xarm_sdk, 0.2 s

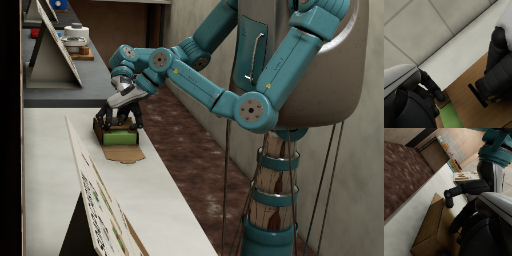R 461 -66 31, 22 34 -91, 0 94 35, 20, tips 17 22 107, 17 71 108, 6 44 74. L 482 28 36, 0 -8 -100, -100 -1 0, 34, tips 17 -13 109, 15 -81 110, 6 -43 75. Camera 748 1558 549, -28 -91 -30, -96 27 8
right.set_servo_cartesian([461.1, -66.2, 30.7, 158.9, 11.8, 175.7])
right.set_gripper_position(181)
right.move_thumb(16.6, 22.1, 106.6)
right.move_index(16.7, 71.4, 107.7)
right.move_middle(6.2, 43.7, 74.1)
left.set_servo_cartesian([482.0, 27.7, 35.9, 179.9, -4.7, -89.7])
left.set_gripper_position(298)
left.move_thumb(16.7, -13.4, 109.3)
left.move_index(15.1, -80.7, 110.3)
left.move_middle(5.9, -43.4, 74.6)

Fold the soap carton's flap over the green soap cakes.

right.set_servo_cartesian([461.2, -64.6, 27.5, 159.0, 11.7, 175.8])
right.set_gripper_position(187)
right.move_thumb(17.1, 21.7, 105.8)
right.move_index(15.7, 72.0, 108.4)
right.move_middle(6.2, 43.7, 74.9)
left.set_servo_cartesian([482.0, 28.1, 33.1, 179.8, -4.7, -89.6])
left.set_gripper_position(301)
left.move_thumb(17.0, -13.7, 109.8)
left.move_index(15.2, -81.1, 111.5)
left.move_middle(5.9, -43.4, 75.0)
